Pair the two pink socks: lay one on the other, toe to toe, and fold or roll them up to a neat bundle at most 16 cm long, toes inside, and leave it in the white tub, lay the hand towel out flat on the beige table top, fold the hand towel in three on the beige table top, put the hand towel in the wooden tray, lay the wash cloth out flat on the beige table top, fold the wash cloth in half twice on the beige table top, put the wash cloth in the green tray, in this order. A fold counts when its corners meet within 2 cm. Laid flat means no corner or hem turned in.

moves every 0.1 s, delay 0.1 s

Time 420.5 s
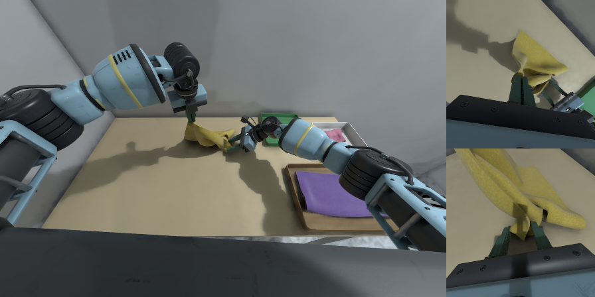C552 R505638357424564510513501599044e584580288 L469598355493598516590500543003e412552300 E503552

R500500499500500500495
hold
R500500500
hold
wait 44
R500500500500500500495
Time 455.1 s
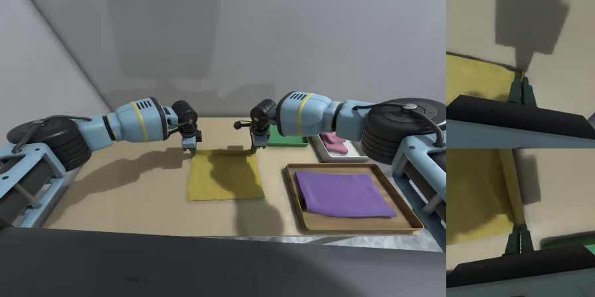C552 R533638351500600504495496600004e580553296 L466637348499600504495496600004e410565297 E503552

R500483488502500500500 L501485486503500500500
R500484486502500500500 L501485485502500500500
R501487485503500500500 L502486486502500500500
R502488484503500501500e514483495 L502487485503500500500
R501488483502500501500 L502488483503500500500
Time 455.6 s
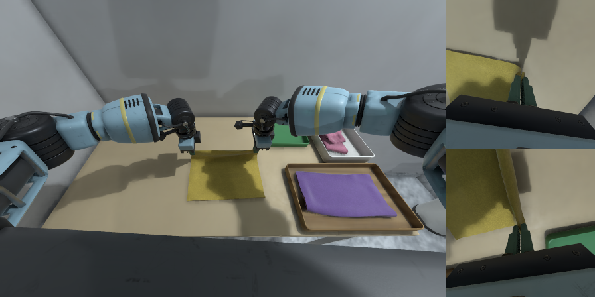C552 R534629342499600510495490599004e590543293 L467628339500600510495490599004e402560295 E503552

R501488482502500500500 L501489481503500500500
R501491480502500500500 L501491480502500500500
R501493481503500500500 L501495480502500500500
R500497480503500500500 L502498479503500500500
R500500479503500500500 L501499479503500501500
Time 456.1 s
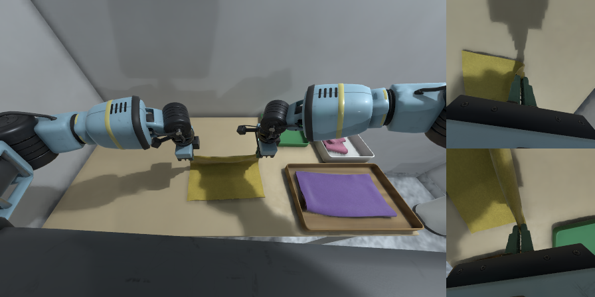C552 R534624333499599514495486599004e595538291 L468624330500599514495486599004e398559293 E503552

R501501479502500500500 L501499480503500501500
R501502480503500500500 L501500480503500500500
R500503481503500500500 L501502481503500500500
R500507482503500500500 L501507483503500500500
R501512484503500500500 L501512484503500500500
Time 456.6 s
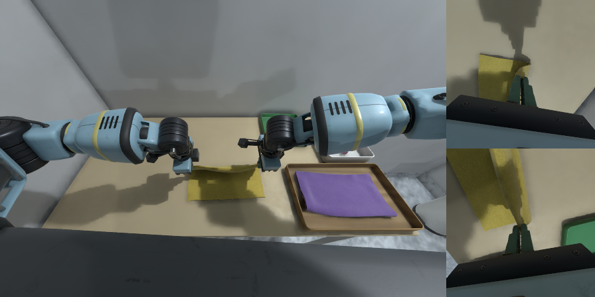C552 R534626321499598520495480598004e600536289 L469625318499598520495480598004e395560291 E503552

R501515486503500500500 L501515485504500500500
R501516488503500500500e501507500 L500515487504500500500e500507498
R502516490503500500500 L500515489503500500500
R502515491503500500500 L500515491503500500500
R501514493 L501515493
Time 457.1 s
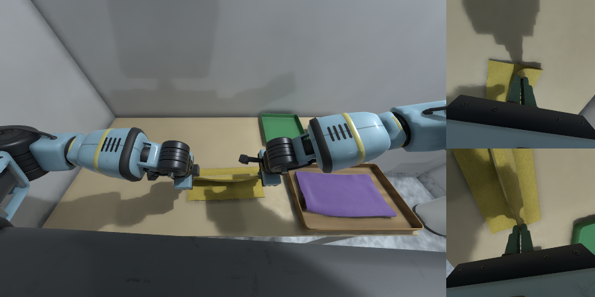C552 R535634315499597525495475597004e601540289 L469633311499597525495475597004e394564290 E503552

R500513494 L501512496
R500510495 L500510497
R500508496 L500509497
R500505498 L500506499
R500503499 L500504500
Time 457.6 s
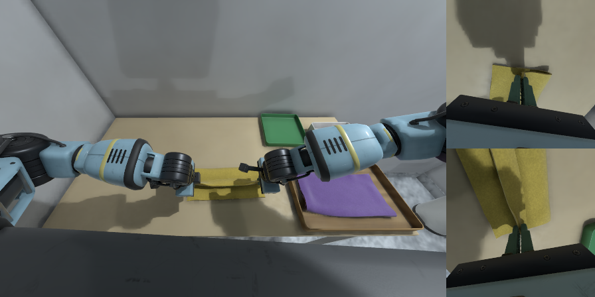C552 R535639312499597526495474596004e601545289 L469639309499596526495474596004e395569289 E503552

hold
R500501500
hold
hold
R500499499497500500515 L501500499497500500515
R500499497493500500524e497494502 L501500497493500500524
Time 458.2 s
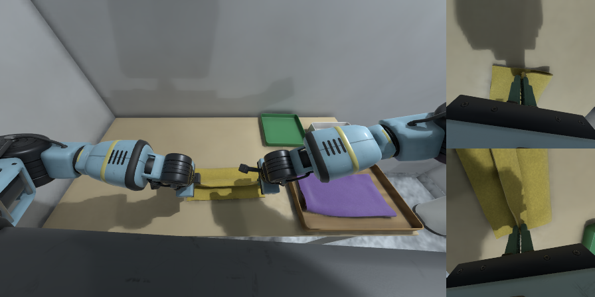C552 R535640312499597524495476597004e601545289 L469639309499597524495476597012e395569289 E503552

R500500496489500500500 L500501496489500500500
R500502495486500499538 L499502494486500499516e501496502
R500502494486500499500 L500502494486500499500
R500503492486500499540 L500503493486500499508
R500502491486500500500 L500502491486500499500
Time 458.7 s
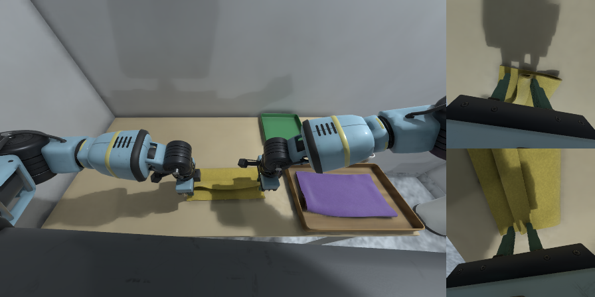C552 R536640308501600500495500600039e598544290 L469640305500600500495500600050e396567290 E503552

R500500491486500500500 L500500491487500500500
R501499490488500499500 L500500490488500500500
R501499489491500499500 L501499489490500500500
R501499488495500500500 L501499487
R501499487 L500500486498500500500
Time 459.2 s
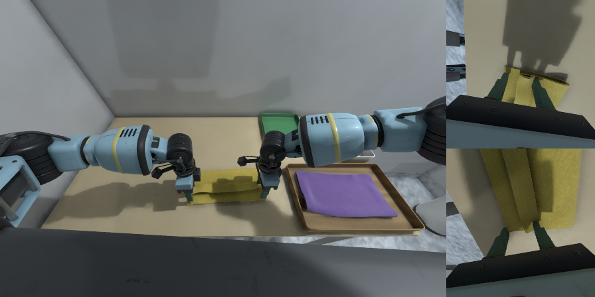C552 R536640303501598481495519598050e598546290 L470640300501598482495518598050e397568290 E503552

R501500487 L500501487
R501501489 L501501488
R501501489e500497499 L501501489
R500501487499500500500 L500500489
R500500487 L500500488
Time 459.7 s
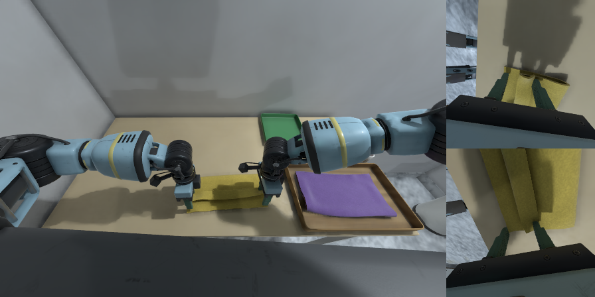C552 R536640297501598481495519598050e599546290 L470640294501598481495519598050e396570290 E503552

R501501487 L500501487
R501500489 L501500487
R501499489 L501499486
R501495489502500500500 L500494488502500500500
R501489489504500500500 L500489491504500500500
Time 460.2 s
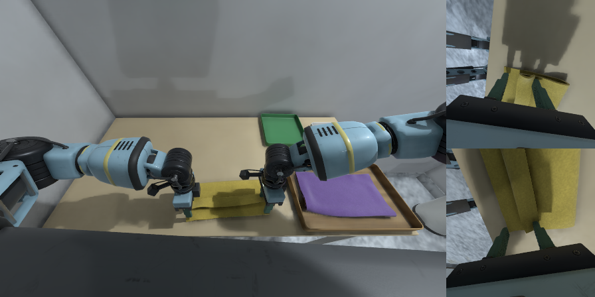C552 R537640291501598481495519598050e600545289 L470640287501598481495519598050e395570289 E503552

R500483492506500500500 L500482494507500500500
R500478497508500500500 L500478497508500500500
R500477501508500500500e505480496 L500477502508500500500
R501480504507500500500 L500480505506500501500e501486505
R501488504 L500487505504500501500
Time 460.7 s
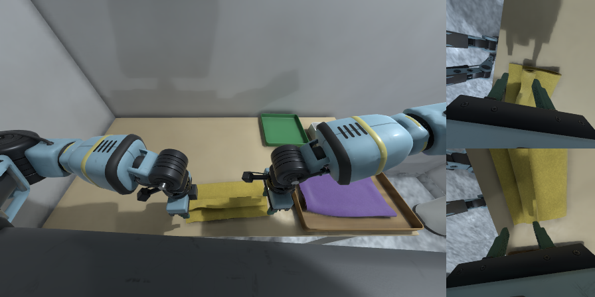C552 R537628289501600496495504600050e604535286 L470628286500600496494504600050e393564290 E503552

R500496502
hold
hold
hold
R500501502499500500500 L501501501499500500500
R500502504498500500495 L501502504497500500490
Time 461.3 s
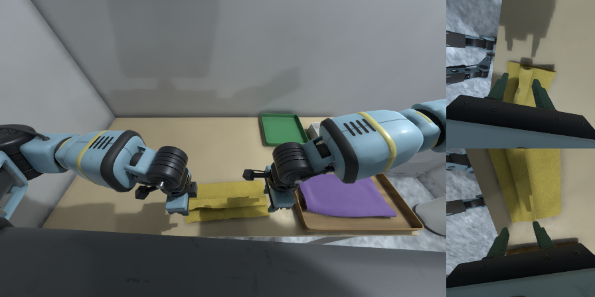C552 R537627289501600496495504600050e604535286 L470627286500600497494503600050e394563290 E503552

R499504508495500500500 L500504507495500499500
R499505511493499500495 L499506509493499499483
R499507513492499500500 L499508512492499500500
R499508514491499500495 L500508513491499499488
R499510513492499500500 L500509511492499499500
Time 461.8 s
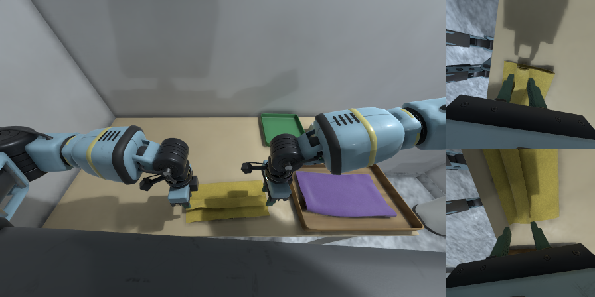C552 R537630294501599486494514599041e602538288 L470630290501599487494513599029e394564290 E503552

R499511510494500499495 L499509508494500500492
R500511507496500499500 L498510505496500500500
R500511504498500500495 L498511503
R500513502 L499512501
R500514501500500500495 L500513500500500500500
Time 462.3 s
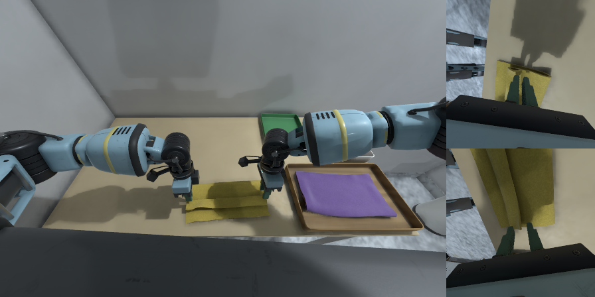C552 R536636299502597476494524597026e598545290 L469636295502597477493523597008e395568289 E503552

R500512499 L500512500
R500510499500500500495 L500511501
R500508500 L501509501
R500507500500500500495 L501507500
L501504500
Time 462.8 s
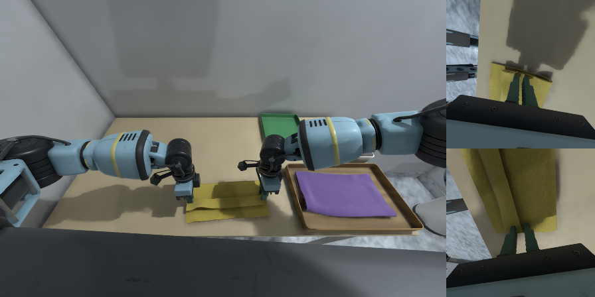C552 R536642299502597475494525597016e597548291 L470641295502597476493524597008e396570289 E503552

R500503499500500500497 L500503500
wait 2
R501503499500500500500
hold
R501502499501500500505 L500502500500500500506
R501503498503500500500 L500502498503500500500
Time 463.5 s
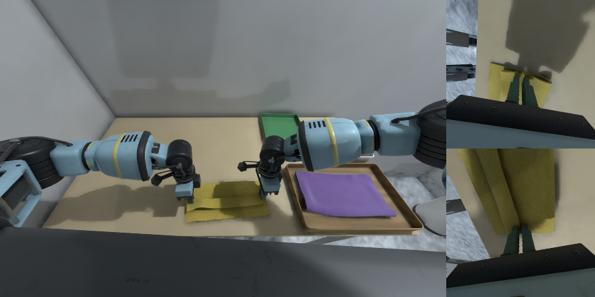C552 R536642299502597476494524597008e597548291 L470642295502597477493523597008e396571289 E503552

R500503497505500500507e500494500 L500502497506500501509
R500502496506500500500 L500502497506500501500
R500503497505500500506 L500502497505500500506
R501502496504500500500 L500502496504500500500
R501502497503500501506 L500502496503500500506
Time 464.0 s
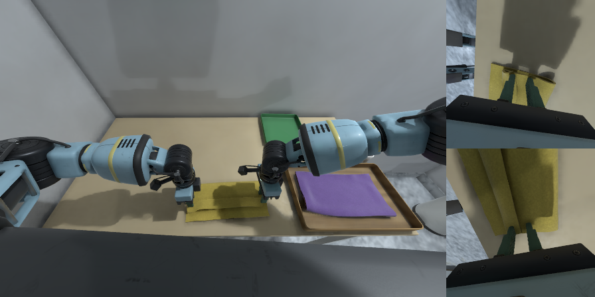C552 R536642298501599485493515599024e598545290 L470642294501599486493514599024e395571289 E503552

R501503497502500500500 L500502496502500500500
R500503497502500500506 L500502496502500500506
R501503496502500500500 L500503496502499501500
R501502496502500500506 L500503496502500501506
R501502495 L500502496
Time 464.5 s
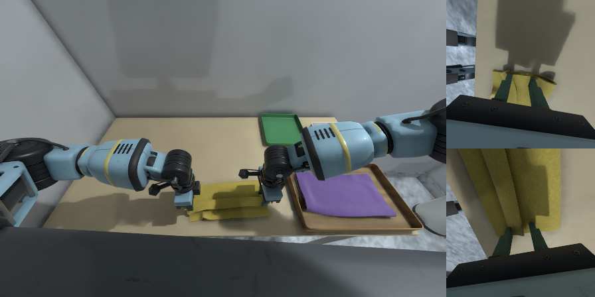C552 R536643297501600490493510599035e599545290 L470642292501600490492510599035e395571289 E503552

R501503496500500500505 L499502497501500500506
R500502496501500500500 L499502496
R500502496501500500506 L499502496501500500506
R500502496 L499502496e500498501
R501502497 L499502497
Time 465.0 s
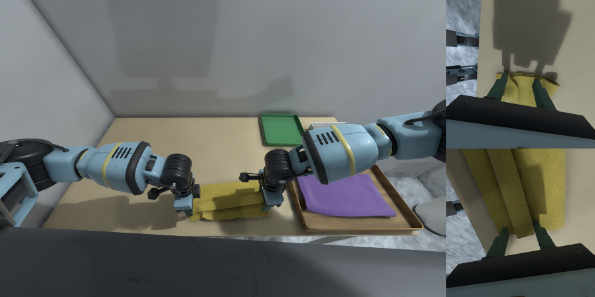C552 R536643295500600493493507600052e599545290 L470642290501600493493507600052e394571288 E503552

R501502497
hold
hold
hold
R501499499501500500500 L500499499501500501500
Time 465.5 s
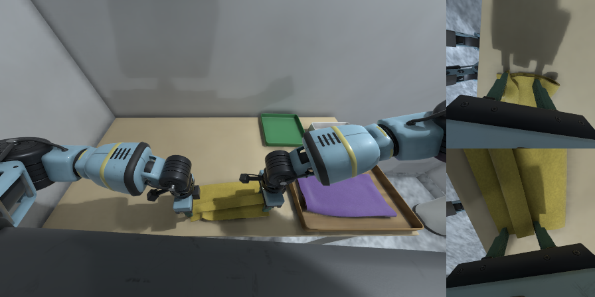C552 R536642294500600494493506600052e600545289 L470642290501600494493506600052e395571288 E503552

R501496499502500500500 L501496499502500501500
R501493500503500500500 L501492501504500500500
R500490503504500500500 L501488504505500500500
R499489508503500500500 L499488506
R499491513 L499491511
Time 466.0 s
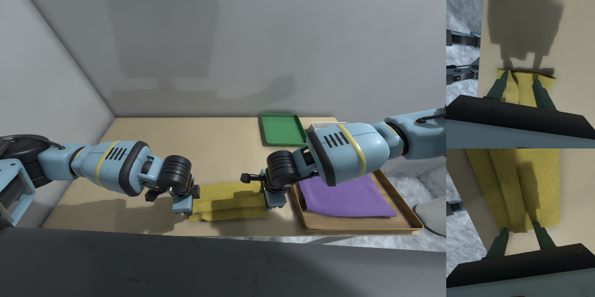C552 R536638295500600499493501600052e601542289 L470638291500600500493500600052e394568289 E503552

R497493523e494493503 L499494520
R495494531 L500496527
R495497527 L500497525
R497499519 L500498518501500500500
R499501509501500500500 L500499509
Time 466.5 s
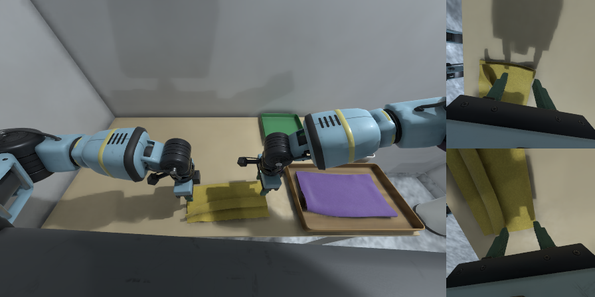C552 R534635307500600499493501600052e598540290 L470635301500600500493500600052e395566290 E503552

hold
hold
hold
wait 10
R499500500500501500500 L500501499
R499500500500503500500 L501501498500502500500
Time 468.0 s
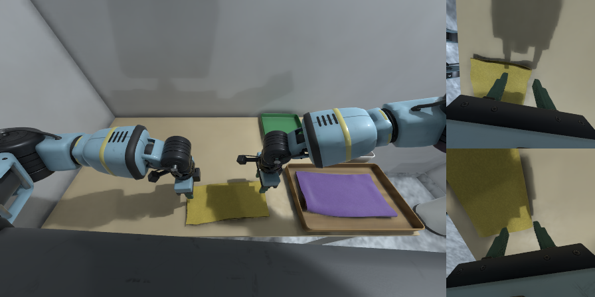C552 R534635308500600500493500600052e598540290 L470635303500600500493500600052e395565290 E503552

R497500500499505500500 L503500498500505500500
R495500500499506500500 L505499497500507500500
R493500500500509499500 L507499496500509501500
R492500500500511499500 L509499495500511501500
R490499499499514499500 L511499494501514501500e511496506
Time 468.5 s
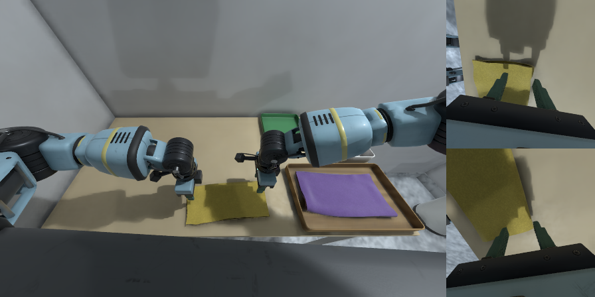C552 R532635308501600499504501600052e596541291 L472635301499600501503499600052e397566291 E503552

R488499499499516499500 L511500493501516501500
R487499500500517500500 L512499492501517500500
R487500499500517500500 L513499492500517500500
R487498500499518499500e487499505 L514499493500518501500
R486498500499518499500 L513500492501518501500
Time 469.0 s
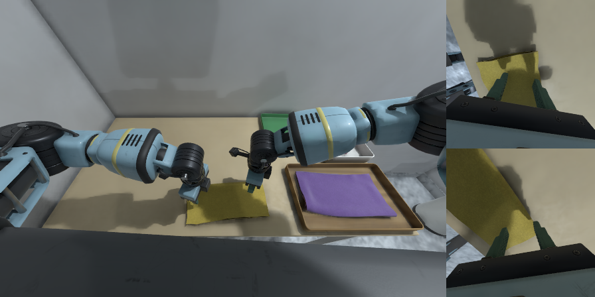C552 R525635308501600498536502593052e588542294 L479635297499600502536498593052e405565296 E503552

R486499499499518499500 L513499492501518501500
R486498499499518499503 L513498493501518501503
R487499499499517499500 L513499493501517501500
R487499500500517499500 L513500492500518501500e516495505
R487499500500518499500 L514500492500518501500
